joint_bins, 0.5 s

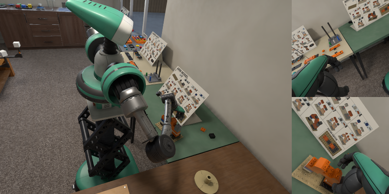R joints 19 60 -41 135 26 -76 47, 380 -189 130, -2 -12 -99, 98 19 -5, 50, tips 15 14 124, 23 79 125, 6 79 125, -10 41 66, -22 39 60. L joints 13 134 -97 121 55 41 36, 114 503 143, 3 -17 -98, -100 2 -3, 50, tips 15 -14 124, 24 -79 125, 7 -79 125, -10 -40 66, -21 -39 59. Torso joints 340. Base. Camera -194 -785 884, 40 69 -60, 90 -42 11

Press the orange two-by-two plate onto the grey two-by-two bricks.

130 129 131 131 132 125 128 133 128 128 128 128 128 128 128 128 128 128 128 128 128 128 128 128 128 128 128 128 128 128 133 128 128 128 128 128 128 128 128 128 128 128 128 128 128 128 128 128 128 128
